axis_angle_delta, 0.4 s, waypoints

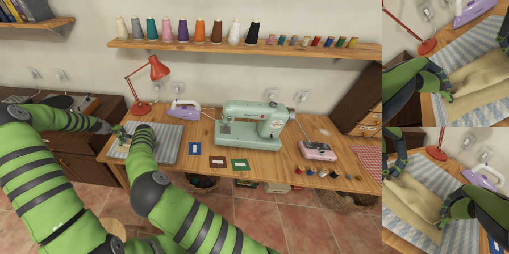R 601 322 48, -6 3 -100, 99 11 -6, 18, tips 15 24 147, 24 57 143, 6 58 143. L 619 520 47, -6 -3 -100, -100 7 6, 16, tips 15 -24 147, 24 -57 144, 6 -55 143. Camera 54 14 787, 71 9 -70, 13 -99 0

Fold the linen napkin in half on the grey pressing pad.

right position: 0.0 0.0 -0.1; gripper: 2.6; thumb: 0.0 -0.5 0.0; index: -0.1 0.5 0.1; middle: 0.0 0.5 0.0
left position: 0.0 0.0 -0.1; gripper: 2.6; thumb: 0.0 0.4 0.0; index: 0.0 -0.4 0.0; middle: 0.0 -0.8 0.0
